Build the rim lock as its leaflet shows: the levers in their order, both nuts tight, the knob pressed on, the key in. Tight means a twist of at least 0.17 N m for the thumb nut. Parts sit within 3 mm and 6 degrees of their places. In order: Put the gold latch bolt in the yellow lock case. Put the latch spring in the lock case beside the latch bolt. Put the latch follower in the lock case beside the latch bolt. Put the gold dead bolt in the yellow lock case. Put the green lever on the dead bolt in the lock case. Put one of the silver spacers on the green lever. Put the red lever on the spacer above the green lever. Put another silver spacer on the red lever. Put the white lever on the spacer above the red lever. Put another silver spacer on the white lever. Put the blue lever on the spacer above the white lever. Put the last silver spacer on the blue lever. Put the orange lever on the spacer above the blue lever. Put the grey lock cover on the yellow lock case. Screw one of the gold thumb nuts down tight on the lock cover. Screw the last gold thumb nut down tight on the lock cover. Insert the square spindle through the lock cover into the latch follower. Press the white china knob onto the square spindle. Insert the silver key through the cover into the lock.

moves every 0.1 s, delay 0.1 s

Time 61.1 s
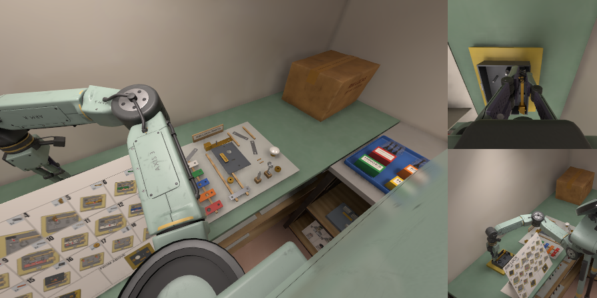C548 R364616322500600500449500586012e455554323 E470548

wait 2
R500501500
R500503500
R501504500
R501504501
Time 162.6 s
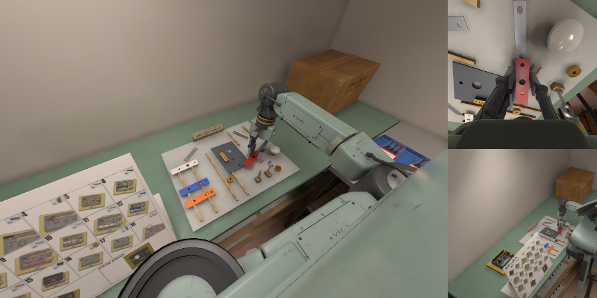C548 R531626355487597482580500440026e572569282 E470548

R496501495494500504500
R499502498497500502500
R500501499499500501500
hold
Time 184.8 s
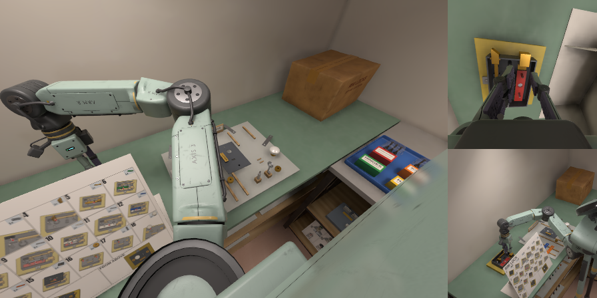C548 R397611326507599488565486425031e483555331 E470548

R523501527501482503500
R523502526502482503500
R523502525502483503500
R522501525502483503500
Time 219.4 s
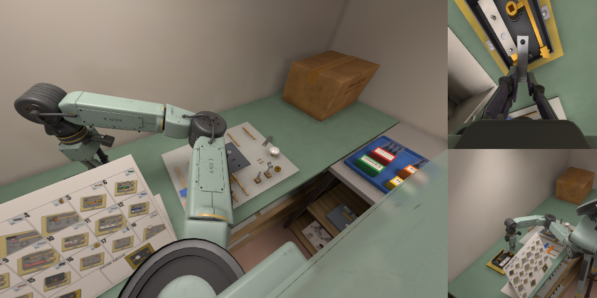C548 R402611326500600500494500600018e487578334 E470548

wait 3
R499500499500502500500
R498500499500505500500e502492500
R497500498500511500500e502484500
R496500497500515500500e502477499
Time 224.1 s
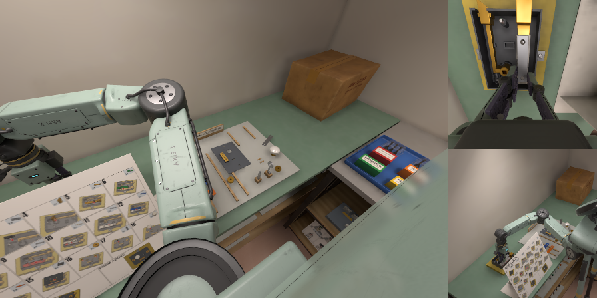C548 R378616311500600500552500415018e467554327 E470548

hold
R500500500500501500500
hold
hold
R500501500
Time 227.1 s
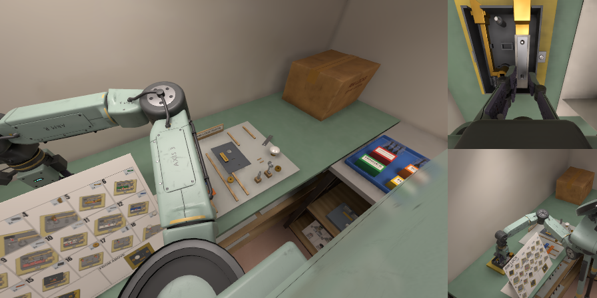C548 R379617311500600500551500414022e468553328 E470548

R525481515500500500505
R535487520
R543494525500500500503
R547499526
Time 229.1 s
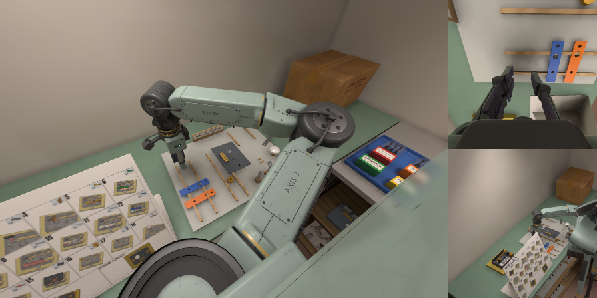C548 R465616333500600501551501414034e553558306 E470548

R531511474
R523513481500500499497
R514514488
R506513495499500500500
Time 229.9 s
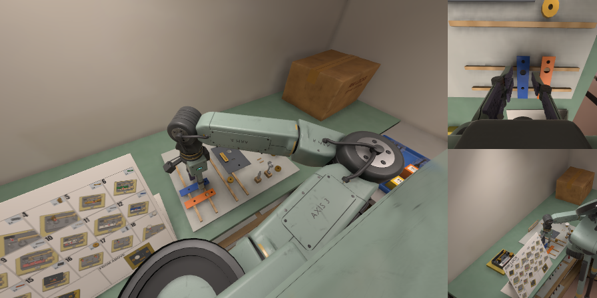C548 R477624323500600501551501414036e563563295 E470548

R500500500
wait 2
R500501500
R500502500
R501505500
R501506500500500499500
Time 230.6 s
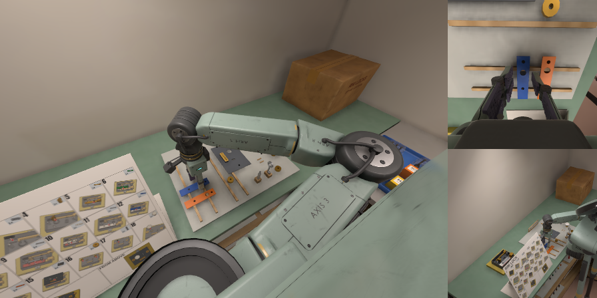C548 R477625323500600500551501414036e563563295 E470548

R501507500
R500507499
R500505499499501500500
R501503500
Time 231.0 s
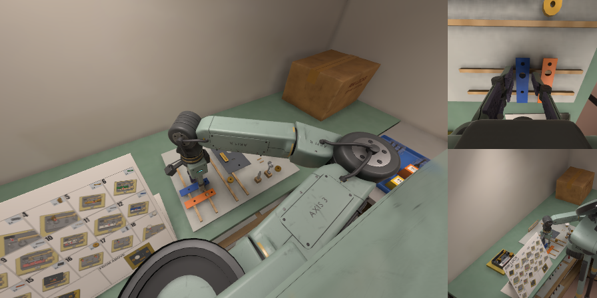C548 R477627323500600500550500414036e563564296 E470548

hold
hold
R500501500500500500485
hold
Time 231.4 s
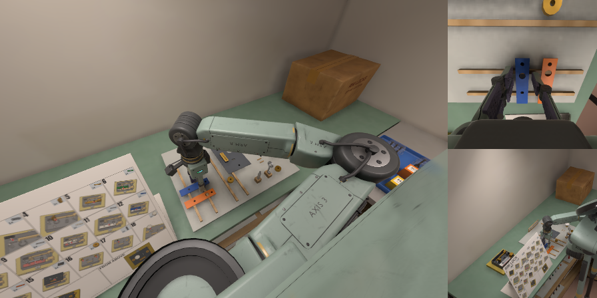C548 R477628323500600500550500414036e563564296 E470548

hold
hold
hold
hold
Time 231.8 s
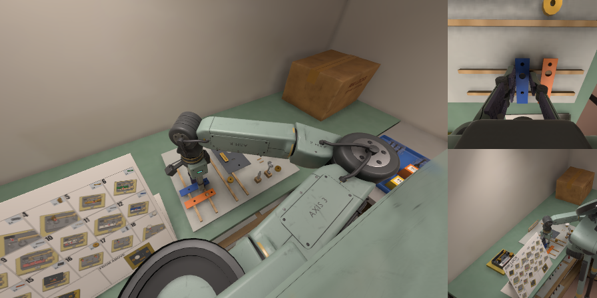C548 R477628323500600500550500414026e563564296 E470548

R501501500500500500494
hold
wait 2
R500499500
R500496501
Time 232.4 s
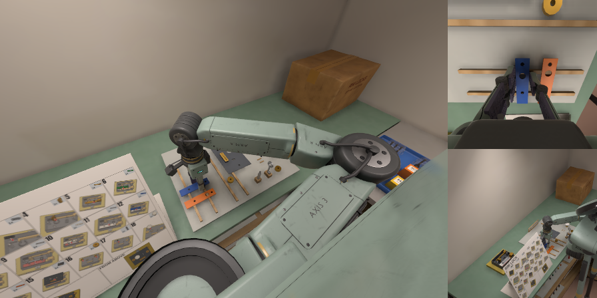C548 R477628323500600500550500414026e563564296 E470548

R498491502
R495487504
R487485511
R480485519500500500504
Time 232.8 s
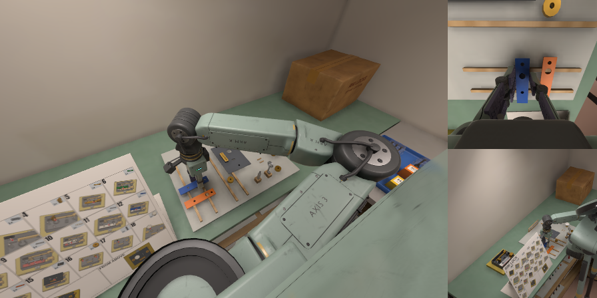C548 R476624324500600500550500414026e561562298 E470548

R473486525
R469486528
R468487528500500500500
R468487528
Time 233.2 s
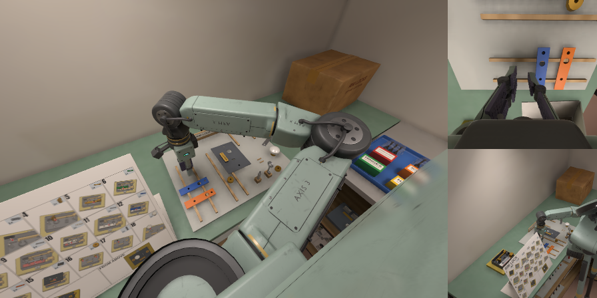C548 R464618335501600499550499414020e549558310 E470548

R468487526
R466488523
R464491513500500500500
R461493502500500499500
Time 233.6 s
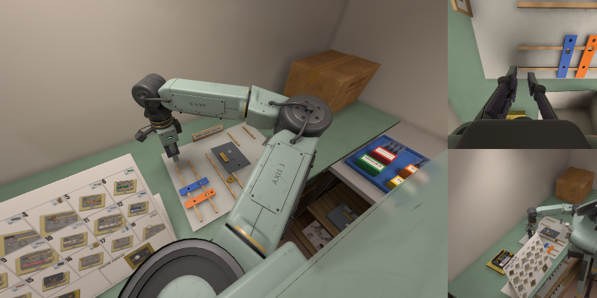C548 R451612345501600499550499414020e535555319 E470548

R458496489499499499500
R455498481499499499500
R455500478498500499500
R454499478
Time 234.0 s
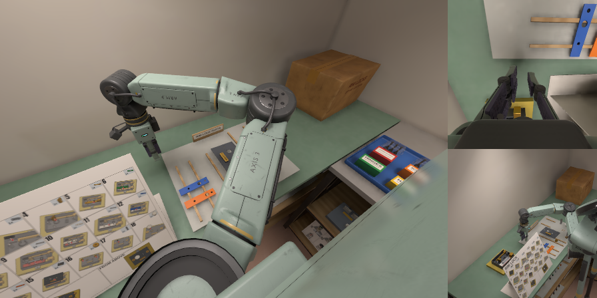C548 R433611340503600497551496414020e518553326 E470548

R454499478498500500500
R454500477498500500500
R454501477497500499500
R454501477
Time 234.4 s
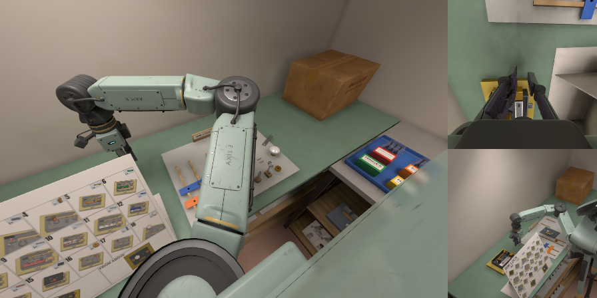C548 R414611330504600494550493414020e499552330 E470548

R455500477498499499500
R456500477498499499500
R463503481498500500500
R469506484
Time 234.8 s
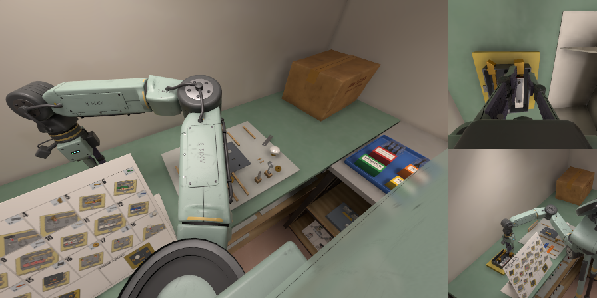C548 R396611321507599491551489415020e480553330 E470548

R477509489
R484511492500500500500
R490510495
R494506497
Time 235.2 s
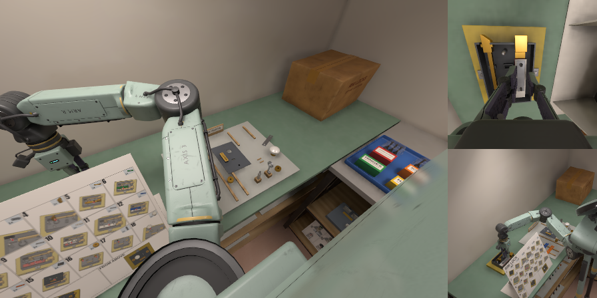C548 R387615317507599490551488415020e472555329 E470548

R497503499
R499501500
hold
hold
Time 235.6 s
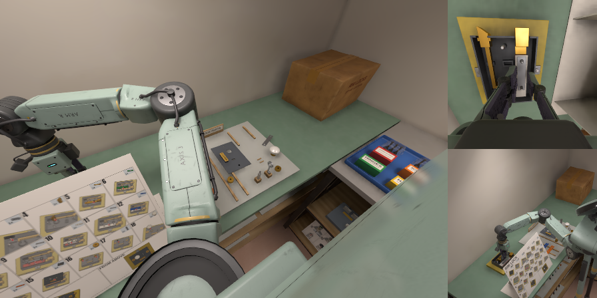C548 R386616316506599490551488415020e472556329 E470548

hold
R502497501
R505494503500500500505
R511490507500498500500
R517488510500496501509
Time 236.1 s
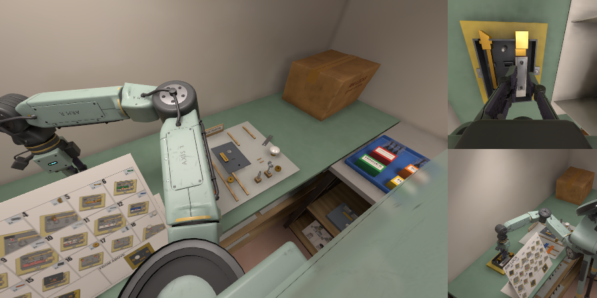C548 R388614318506599490552488415024e474555329 E470548

R525489514500493502500
R531494516500489502508
R536498519501485502500
R538501521501482502514
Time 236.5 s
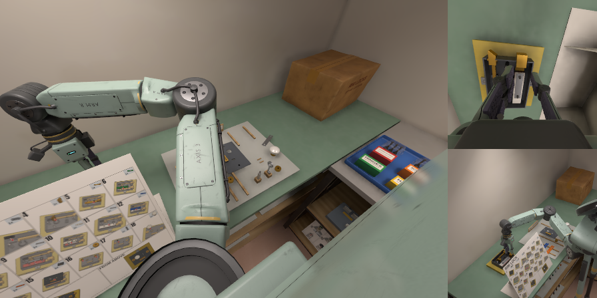C548 R400611324504600492564491424038e487554331 E470548

R539502522501482502500
R540501522501482502514
R540501522501482502500
R539501522501482501514
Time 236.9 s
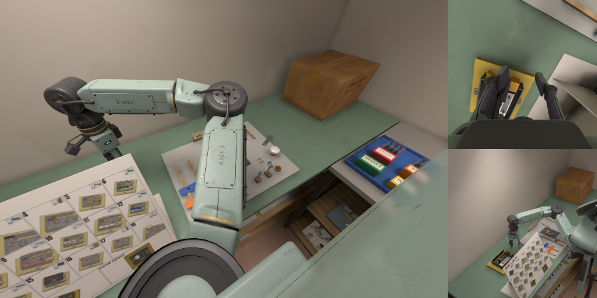C548 R416611333503600494582495443055e504557331 E470548

R540501522502481501500
R540501522502481501515
R539501521502482501500
R538501521502482501514
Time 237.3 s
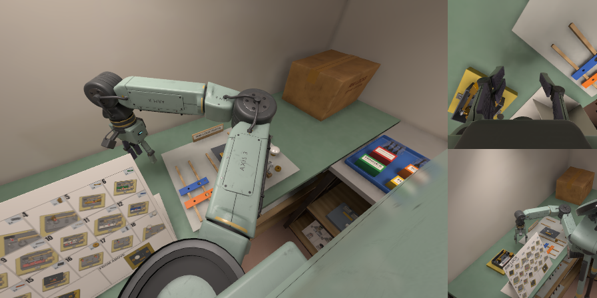C548 R432612342502600498594498467073e520560327 E470548

R538502520501482501500
R537502517501482501513
R535503507501482501500
R532505495501481500513
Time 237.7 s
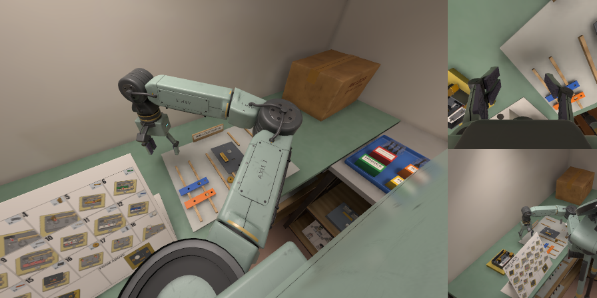C548 R448613348500600499600500492090e534564322 E470548

R528508482501482500500
R526510473501482500513
R524510469500482500500
R524509467500482499512
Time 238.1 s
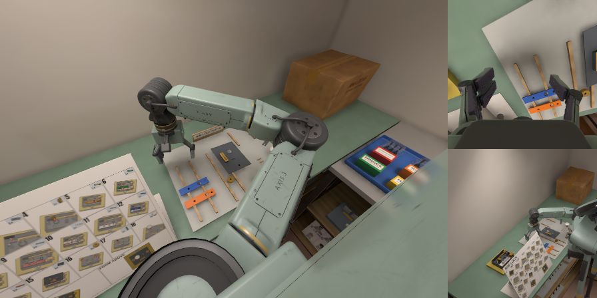C548 R459616339499600501598501519106e546568315 E470548

R524509467499482499500
R525510467499482499510
R522512471499483500500
R518514476499486500504
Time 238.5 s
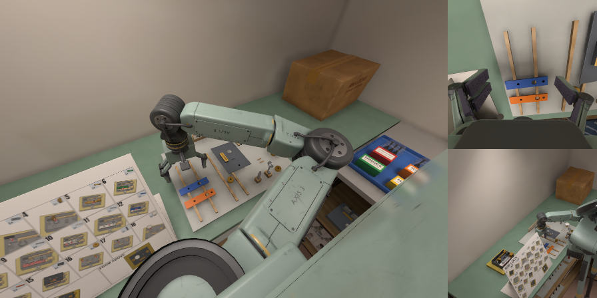C548 R469620326499600501590500543119e556573306 E470548

R512516484499491500500
R507517491500495499500
R502514496
R501510499
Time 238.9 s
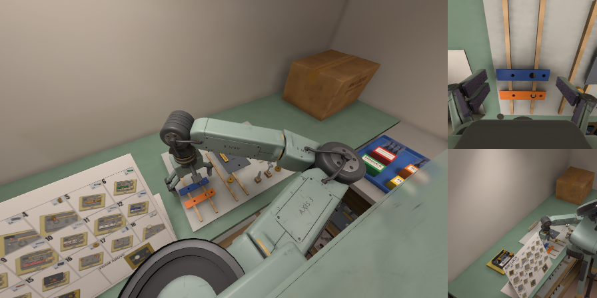C548 R472627321500600501586500552120e560577302 E470548

hold
hold
R499500500
hold
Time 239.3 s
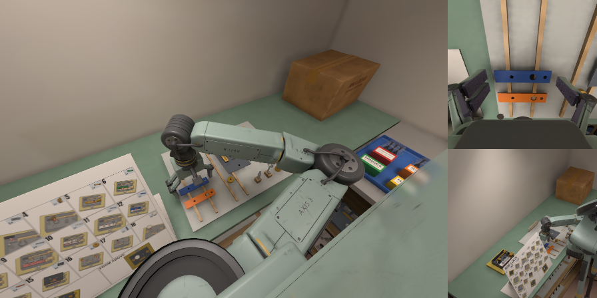C548 R472628321500600501586500551120e560578302 E470548

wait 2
R501501500
R501502500
R500504500
R500505500499500500496e501507500
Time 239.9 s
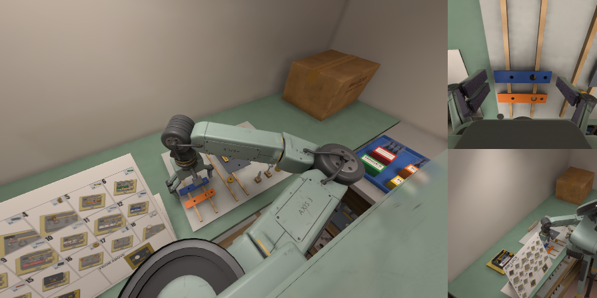C548 R472629321500600501586500551120e560578302 E470548

R500506500
R500506500500501500500
R500504500
R500503500
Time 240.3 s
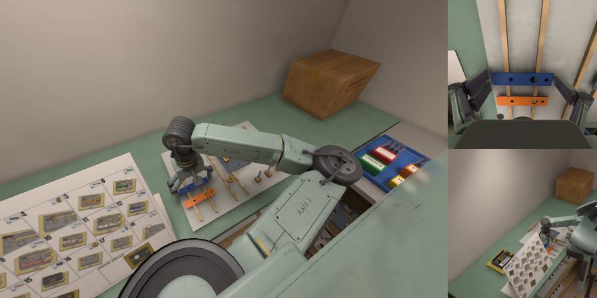C548 R472630321500600500586500551116e560579302 E470548

hold
hold
hold
R501501500
hold
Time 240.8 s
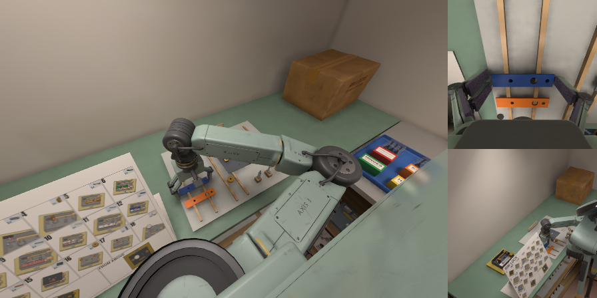C548 R473631321500600500586500551116e560580301 E470548

hold
hold
R500500500500500500486
hold
hold
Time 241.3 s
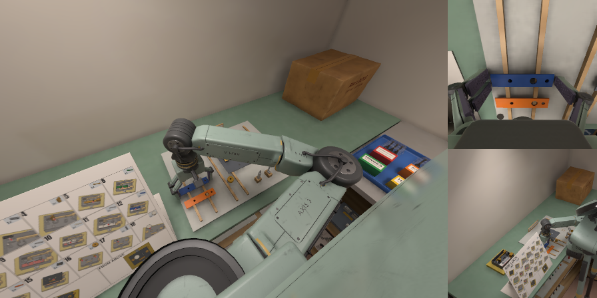C548 R473631321500600500586500551112e561580301 E470548

hold
hold
hold
hold
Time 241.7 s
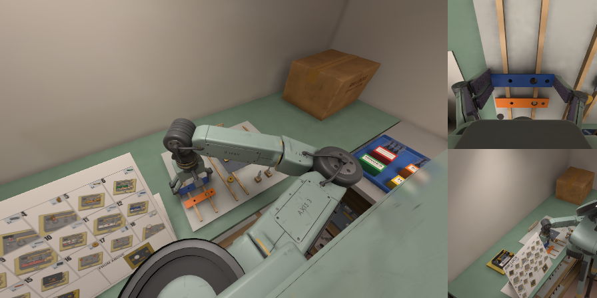C548 R473631321500600500586500551108e561580301 E470548

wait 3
R500498500
R500495500
R499491502
R497487504
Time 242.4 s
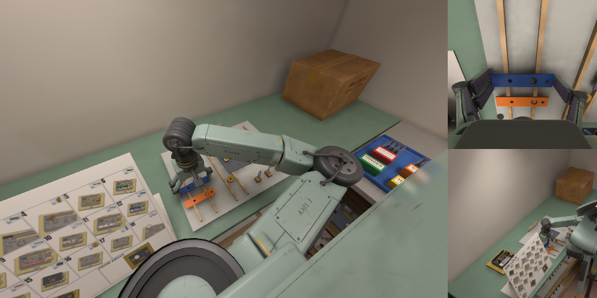C548 R473629322500600500586500551108e560579302 E470548

R492484510
R486483518
R480483526
R476483531
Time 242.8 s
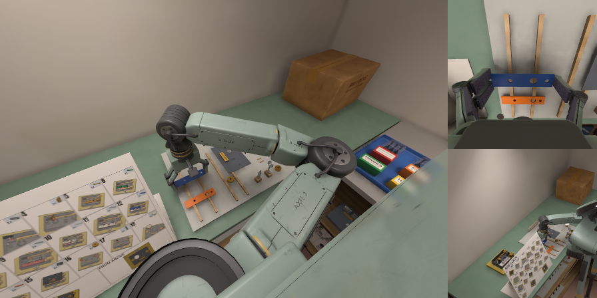C548 R467623328500600500586500551108e555574308 E470548

R474482534
R474483533
R473483532e472476519
R472485528e472473516
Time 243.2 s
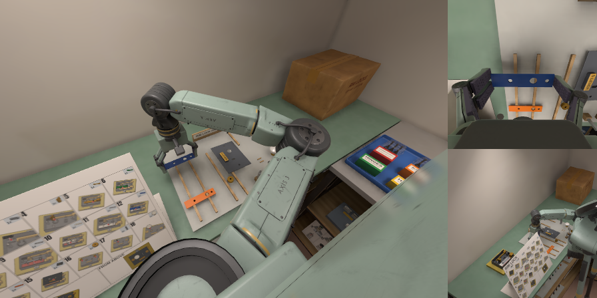C548 R456616342500600499586500551108e542568317 E470548

R469487518500500501500
R465492505
R461496491500500502500
R457499481500499503500
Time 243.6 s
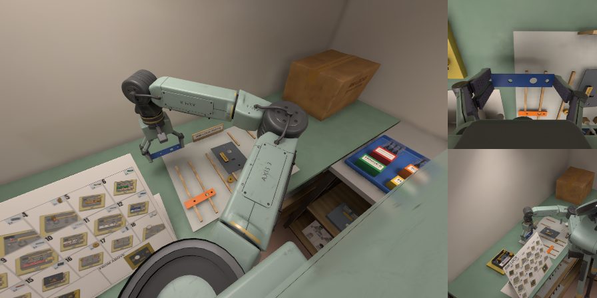C548 R442612345499600499586501550108e530563324 E470548

R456500477499499503500
R455500475499500503500
R456500476499500503500
R456501477499499503500
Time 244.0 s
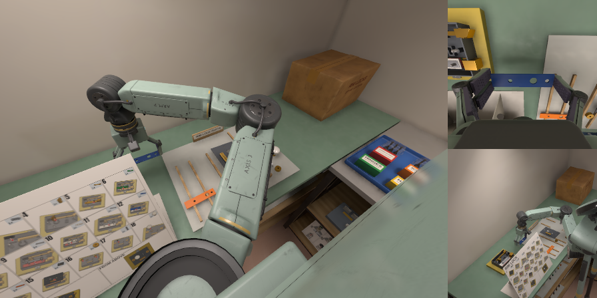C548 R424612335495600498586505551108e516562329 E470548

R456501478498499503500
R455500478
R455500477499500503500
R454500476499500503500
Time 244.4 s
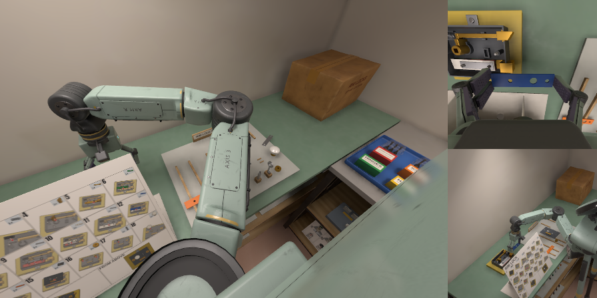C548 R405613326492600496585509551108e500562332 E470548

R457501477499500503500
R461503479499500503500
R468506483
R475510487
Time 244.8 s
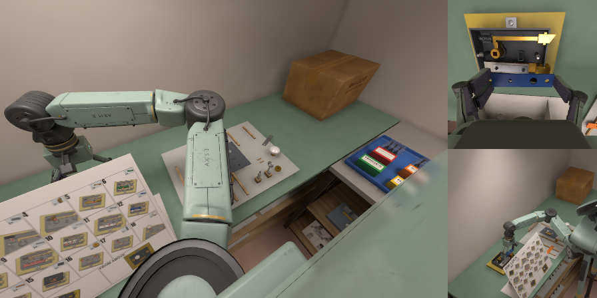C548 R389614317490599495585512551108e485563333 E470548

R481512491
R486512493
R490509495
R494506496
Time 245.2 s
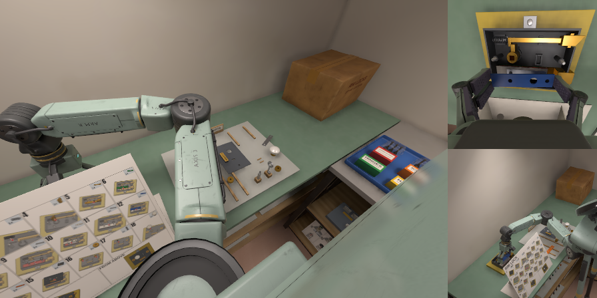C548 R382619314489599494585512551108e478565332 E470548

R497502498
hold
hold
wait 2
R500501501
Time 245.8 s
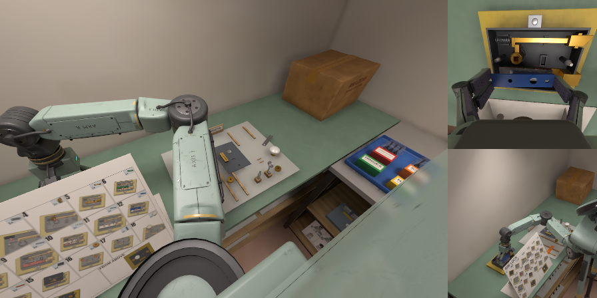C548 R382619313489599494585512551108e477565332 E470548

hold
R501503500
R501504500
R501504500
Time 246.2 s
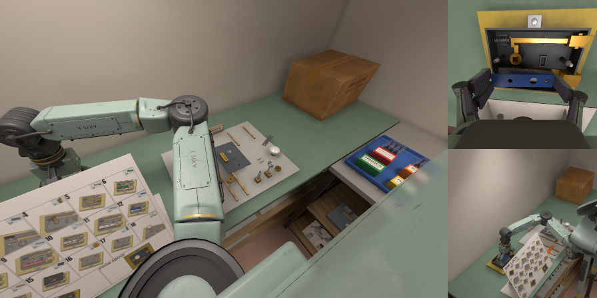C548 R382620313489599495585512551108e478566332 E470548

R500504500
R500505500
R500505500
hold
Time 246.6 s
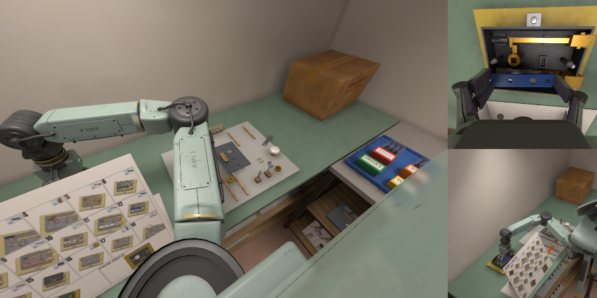C548 R382622313489599495585512551108e478566332 E470548

R500502500
hold
hold
hold
hold
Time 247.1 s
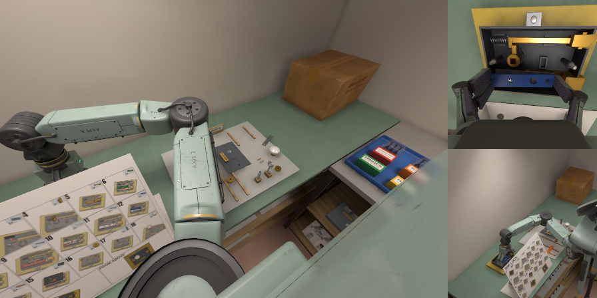C548 R382623313489599495585512551108e478567332 E470548

hold
hold
R500501500
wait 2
R500501500500500500514
R500501500500501501505
hold
R500500500499500500500
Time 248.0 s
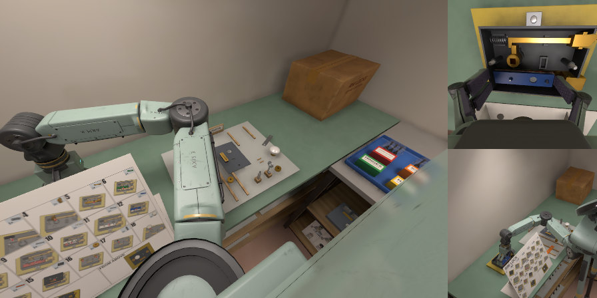C548 R382623313488599495585513551113e478567333 E470548

hold
hold
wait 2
R500498500
R500495500
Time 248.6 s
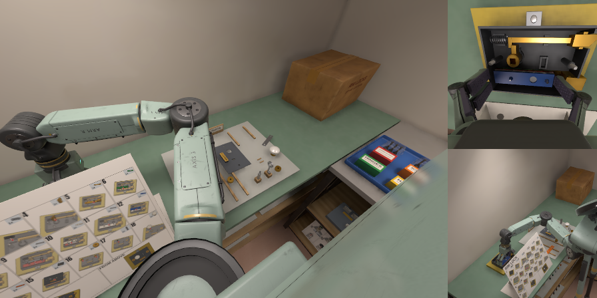C548 R382623313489599494585513551113e478567332 E470548

R501490501
R503486502501501500500
R507482505501504498500
R512480507501507496503
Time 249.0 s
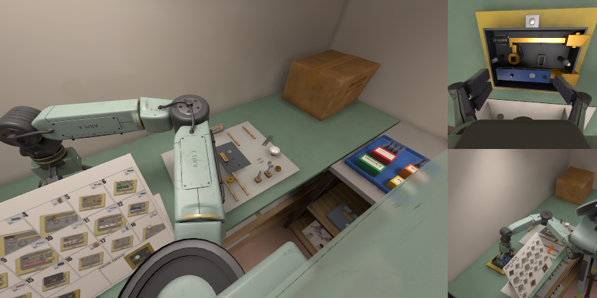C548 R383618314490599495586511549113e479564332 E470548

R518481510501511495503
R522484513501514495494
R523489513500516496500
R522495513500518498487
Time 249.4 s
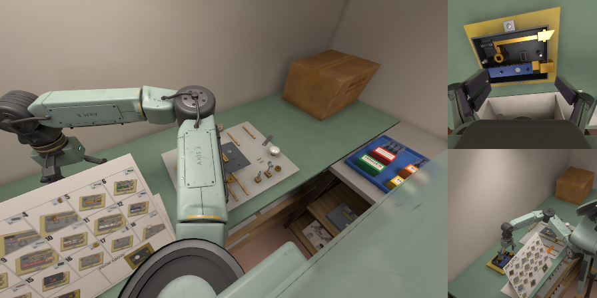C548 R391611319495600498595505532116e484558332 E470548

R523499513499519499500
R523500513499518499482
R524500513499519499500
R523500512500518498480
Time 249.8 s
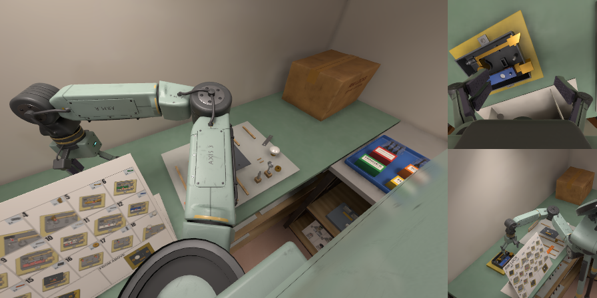C548 R401610324495600498600505506108e494557331 E470548

R523500514500519498500
R523500513500518499489
R523500513499519499500
R523499513499519499494
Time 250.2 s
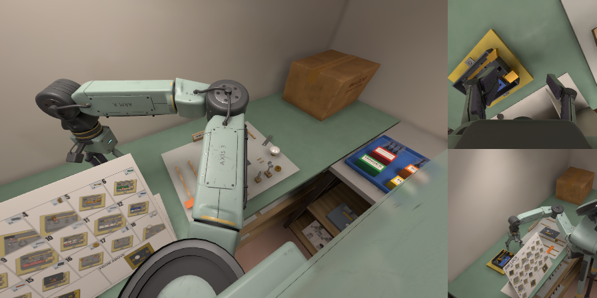C548 R411610330497600499598503478089e503555330 E470548

R522500513500519499500
R523500513500518499495
R523500513500518499500
R523499513500519499494
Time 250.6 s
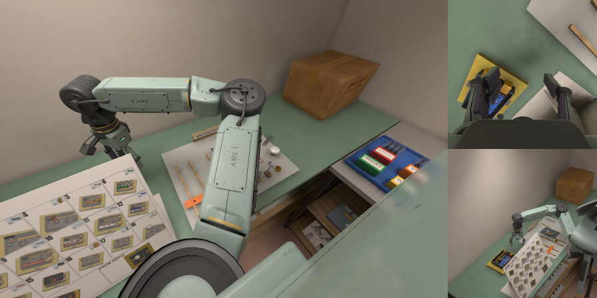C548 R420610335497600499588502453081e512553328 E470548

R523499513500519499500
R523500513499519499494
R522500513499519499500
R522500513500519499495
